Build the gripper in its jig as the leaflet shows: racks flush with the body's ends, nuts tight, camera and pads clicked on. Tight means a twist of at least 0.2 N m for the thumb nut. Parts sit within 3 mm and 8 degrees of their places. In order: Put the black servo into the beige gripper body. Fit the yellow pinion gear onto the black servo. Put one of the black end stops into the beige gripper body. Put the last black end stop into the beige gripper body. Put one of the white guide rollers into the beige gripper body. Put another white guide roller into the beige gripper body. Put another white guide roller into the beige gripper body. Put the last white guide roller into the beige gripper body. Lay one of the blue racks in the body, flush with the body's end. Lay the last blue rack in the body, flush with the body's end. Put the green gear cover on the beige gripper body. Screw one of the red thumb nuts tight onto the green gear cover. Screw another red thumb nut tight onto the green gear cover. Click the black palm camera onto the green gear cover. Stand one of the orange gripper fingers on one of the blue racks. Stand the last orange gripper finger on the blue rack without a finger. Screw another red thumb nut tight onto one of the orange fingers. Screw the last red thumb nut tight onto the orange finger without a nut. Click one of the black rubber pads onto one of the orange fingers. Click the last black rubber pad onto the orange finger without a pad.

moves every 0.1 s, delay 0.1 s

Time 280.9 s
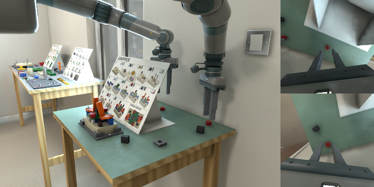C514 R572582467500600500481500598040e537471401 L529572514499600500410500543040e453473536

R499502500 L498531500
L498522500
L498513500
L498507500
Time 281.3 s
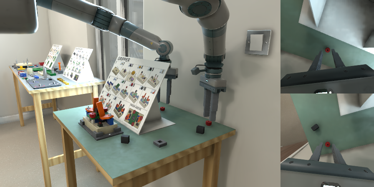C514 R572584467500600500480500598040e537472402 L529582514499600500410500543040e453479533

hold
hold
hold
hold
hold
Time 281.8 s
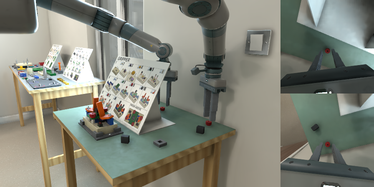C514 R572584467500600500480500598040e537472402 L529584514500600500410500543040e453480532

R498498500
R497497501e497500507 L497498501
hold
hold
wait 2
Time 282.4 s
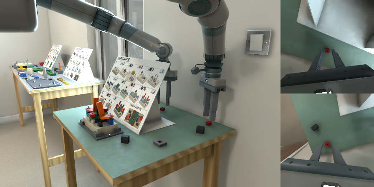C514 R572583467500600500480500598040e537471403 L528583514500600500410500543040e453479532

hold
L499499500500496500500
L498499500500489500500
L498499500500479500500
L498499500500471500500
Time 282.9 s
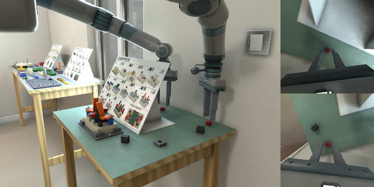C514 R572583467500600500480500598040e537471403 L528583514500600500407500536040e453479532

L498501500500468500500
L498503500500470500500
L498508500500478500500
L498511500500487499500
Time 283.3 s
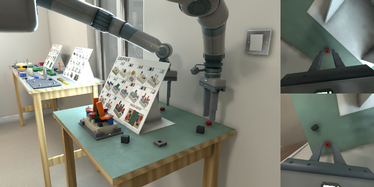C514 R572583467500600500480500598040e537471403 L528584514499600500400499502040e453481531

L498512500500494499500
L498509500
hold
L498502500500500500477
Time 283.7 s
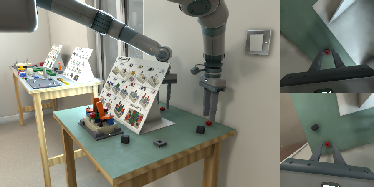C514 R572583467500600500480500598040e537471403 L528588514500600500400500494040e453483530

hold
hold
hold
L498498499
L498496499
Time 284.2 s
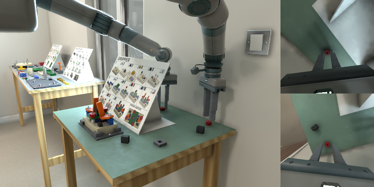C514 R572583467500600500480500598040e537471403 L528589514500600500400500494023e453483530

L498492500
L498485500
L497479500500501500500
L495473499
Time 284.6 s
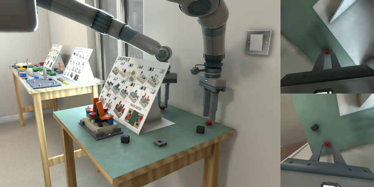C514 R572583467500600500480500598040e537471403 L528585514500600500400500495023e452481532

L494469498500502500500
L492463497
L491456497500503500500e498471517
L489447495500504501500e497465518
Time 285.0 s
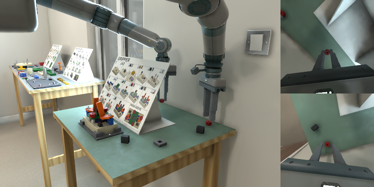C514 R572583467500600500480500598040e537471403 L526574513501600500400501497023e451473538

L488439494500504501500e497460518
L486434493499505501500
L485431493499505501500
L483431492499506501500
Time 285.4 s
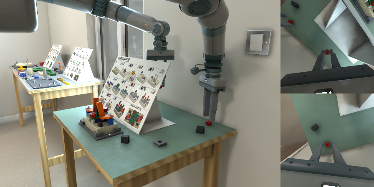C514 R572583467500600500480500598040e537471403 L523553511500600500400500502023e448459546

L482431492500507501500
L481431490500507501500
L480432490500508501500
L475438487500510501500
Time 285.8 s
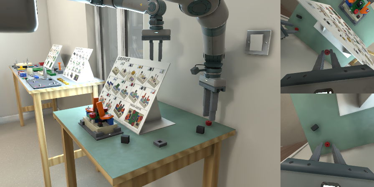C514 R572583467500600500480500598040e537471403 L517531508500600500401500510023e445445551

L468447484500513501500
L457464478499517500500
L448479473499520500500e484484513
L442497470499522501500
